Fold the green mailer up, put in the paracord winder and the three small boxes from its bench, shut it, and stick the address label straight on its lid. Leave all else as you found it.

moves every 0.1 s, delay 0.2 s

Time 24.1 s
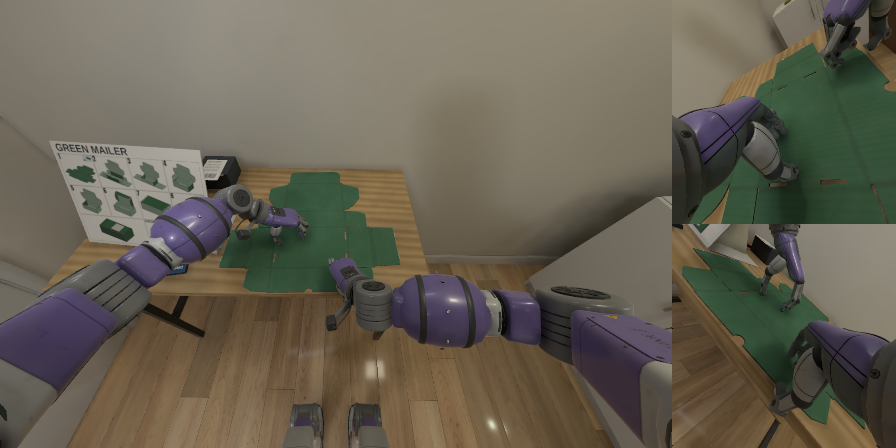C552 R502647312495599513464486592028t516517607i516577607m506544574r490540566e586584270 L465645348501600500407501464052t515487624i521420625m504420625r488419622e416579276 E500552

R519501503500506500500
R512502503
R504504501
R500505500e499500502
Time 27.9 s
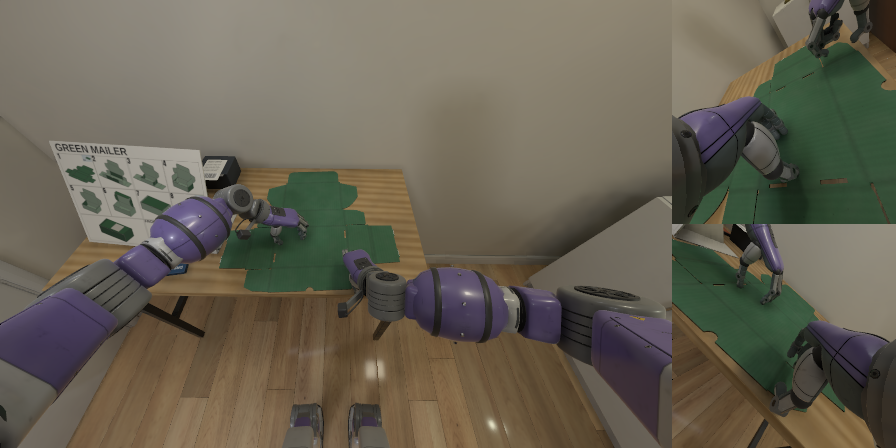C552 R510644317496599513472486595028t516517607i516577607m506544574r490540566e591581269 L465645348500600500407500464052t515487624i521420625m504420625r488419622e416579276 E500552

hold
hold
hold
Lt500506501i500492500m500496501r500499500
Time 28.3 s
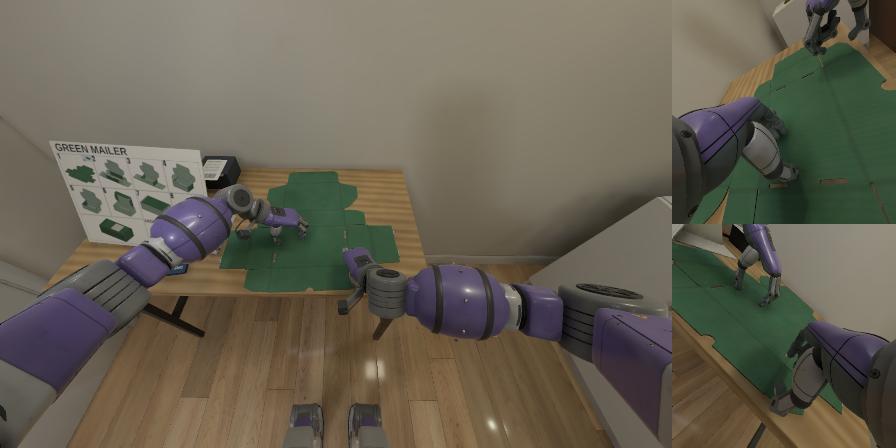C552 R510643317496599513472486595028t516517607i516577607m506544574r490540566e591580270 L465645348500600500407500464052t515487624i521420625m504420625r488419622e416579276 E500552

Lt498520500i500475496m500483499r500491499
Lt502538491i500461487m500468493r500474496
Lt503542484i500464484m500460486r500462489
Lt501529484i500476486m500466485r500465487
Lt499514490r500479490
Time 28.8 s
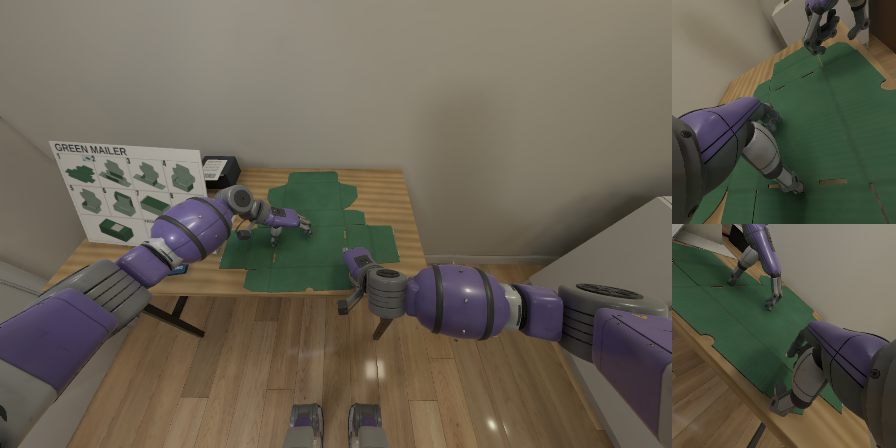C552 R510643317496599513472486595028t516517607i516577607m506544574r490540566e591580269 L465646347500600499407500464096t515515621i521387618m504396621r488401620e416579276 E500552

Lr500488492
R500501500 Lt500502497
R502500498 Lt500501498
R513497489500497500500e516490494 L499501499503502501500
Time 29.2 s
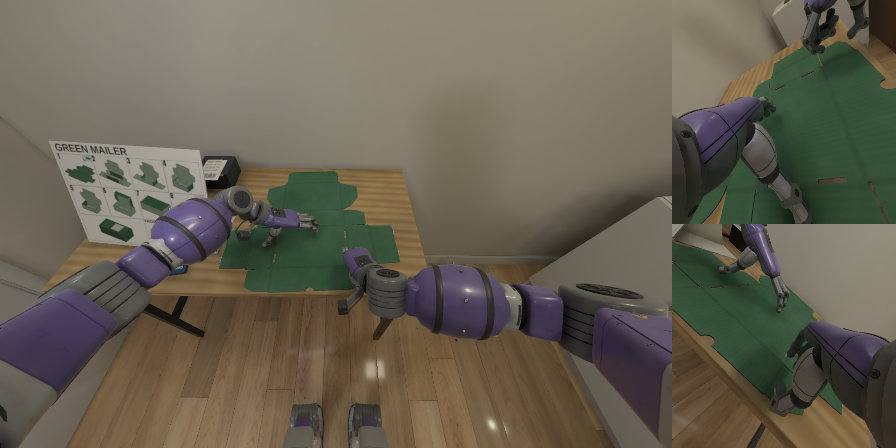C552 R510643317496599513472486595028t516517607i516577607m506544574r490540566e591580270 L465646348501600500407500464096t515536608i521371607m504370608r487371606e416579276 E500552

R526493479500494500500 L499501498506505501500
R534490473500493500500 L499501496507507502500
R535491471500493500500 L499501496506506502500
R535491472500493500500 L498501497507506502500
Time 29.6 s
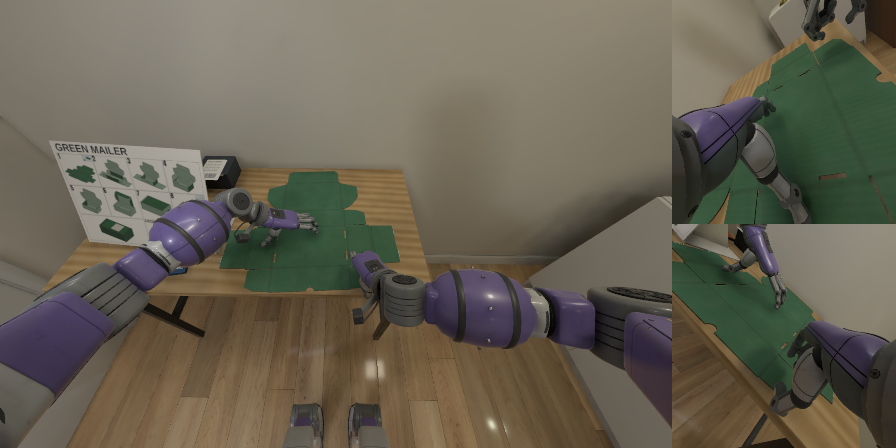C552 R517641312496599513467486593028t516517607i516577607m506544574r490540566e597577267 L464646347500600505405501468096t515537606i521371607m504370608r487369604e415580275 E500552

R535491472500492500500 L498501497507506501500
R534491472500492500500 L499501497506507501500
R535491473499493500500 L499501497506507501500
R535491472499493500500 L499501497507506501500
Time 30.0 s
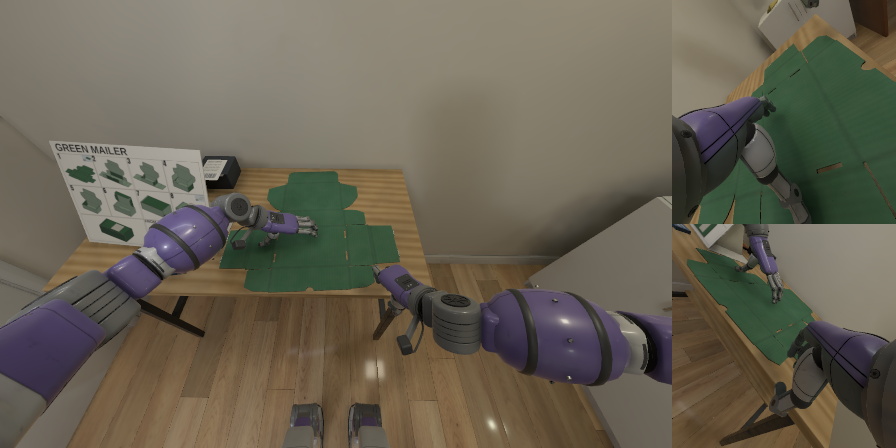C552 R532637300494599513457485589028t516517607i516577607m506544574r490540566e612566255 L464646346498599515403501477096t515537606i521371607m504370608r487369604e412580272 E500552

R534491473500493501500 L499501497507506501500
R534491472500492501500 L499501497507506502500
R535491473499493500500 L499501497506506502500
R535491473499493500500 L499501497506506501500
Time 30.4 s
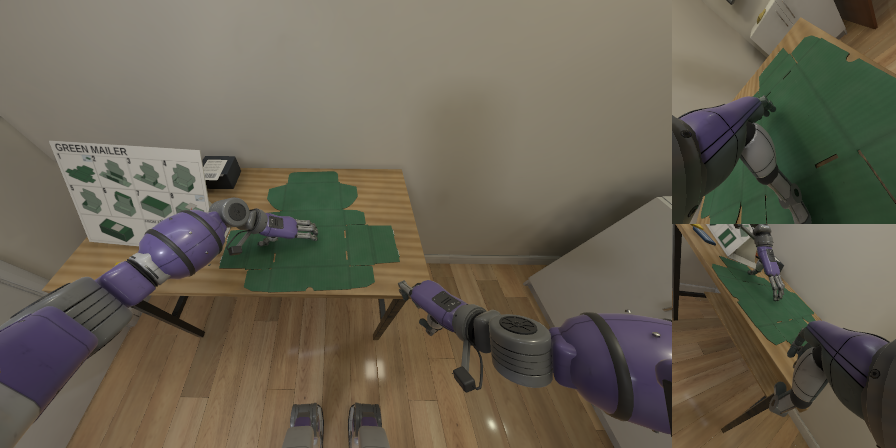C552 R546633289493599513448485584028t516517607i516577607m506544574r490540566e622551242 L463646346498597525401502486096t515537606i521371607m504370608r487369604e411581270 E500552

R533492475500493500500 L498502498506506501500
R523496482 L498504499504504501500
R513499491499498500500 L500507500
R507501497 L500509500
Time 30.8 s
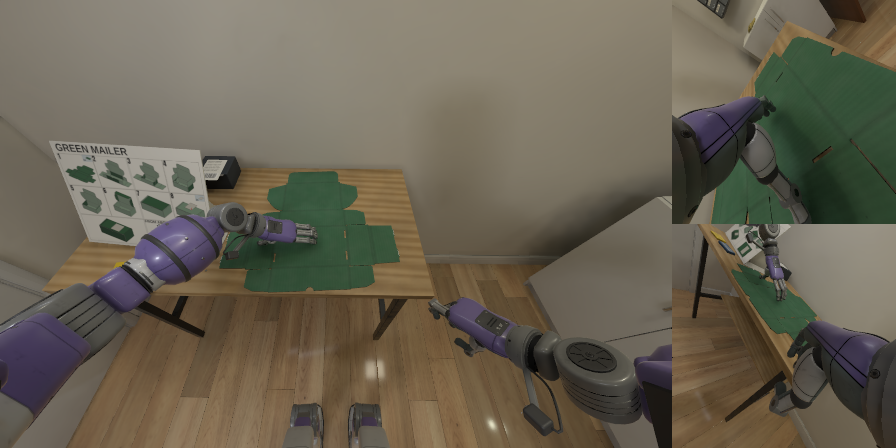C552 R560629278492599512440485579028t516517607i516577607m506544574r490540566e627533231 L463647345498594533400500495096t515537606i521371607m504370608r487369604e409581267 E500552

R505501498 L500508500
L500505500
hold
hold
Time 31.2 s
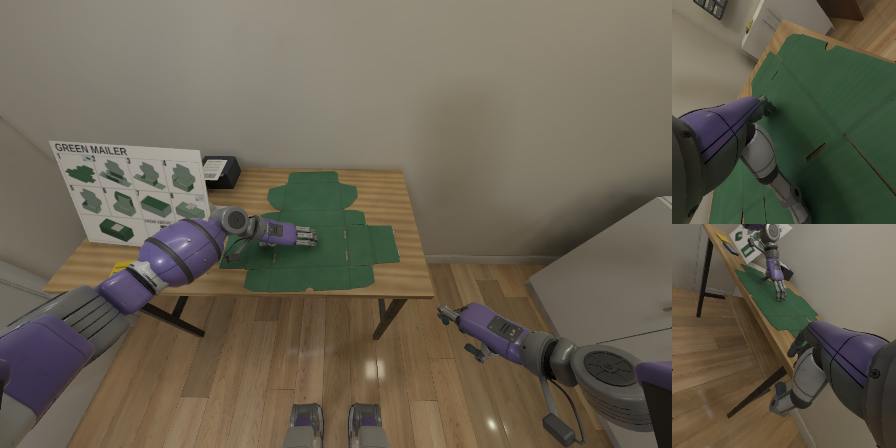C552 R563629276491599511439486578028t516517607i516577607m506544574r490540566e627530229 L463650345499594534400500496096t515537606i521370606m504370608r487369604e410582267 E500552

hold
L502502499
L505502498i501501501
L510502496e500500501
L514502493i502501501
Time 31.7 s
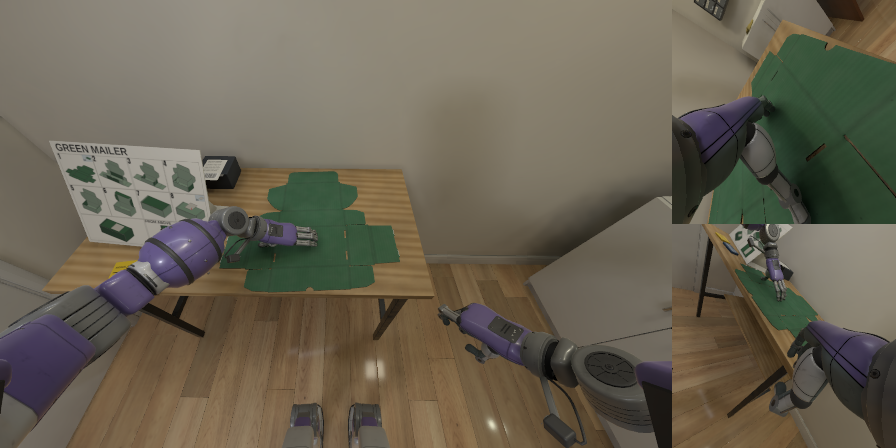C552 R563629276491599511439486578028t516517607i516577607m506544574r490540566e627529229 L463650345499594534400500496096t515537606i520370606m504370608r487369604e410582267 E500552

L519502490500501501500
L523503487
L527503485500501500500i503501502
L529502484
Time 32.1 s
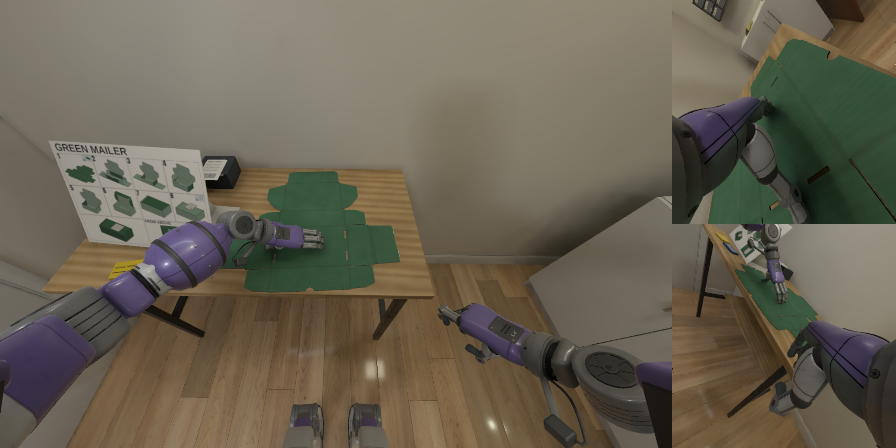C552 R563629276491599511439486578028t516517607i516577607m506544574r490540566e627529229 L469650342499594534400500496096t515537606i520370606m504370608r487369604e410583267 E500552

L530502484499502501500i504501502
L530503484
L530503484t502499500
L531503483500501501500
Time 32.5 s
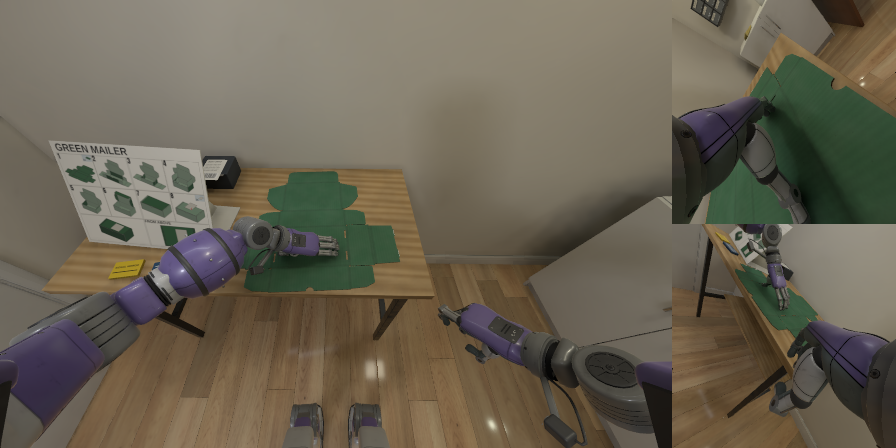C552 R563629276491599511439486578028t516517607i516577607m506544574r490540566e627529229 L480650336500594534400501497096t514537606i520369607m504370608r487369604e413585266 E500552

L530503484500502501500i504502501
L530503484
L530503484
L531503483500501501500t500499501
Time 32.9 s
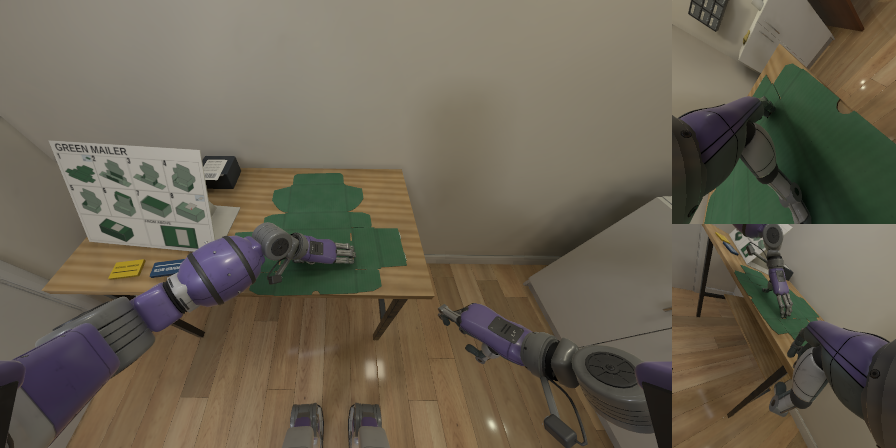C552 R563629276491599511439486578028t516517607i516577607m506544574r490540566e627529229 L493650331501594534400501499096t516536605i521371607m504370608r487369604e417588265 E500552

L531503483500502501500
L527502485
L523502487i504499500
L520503489
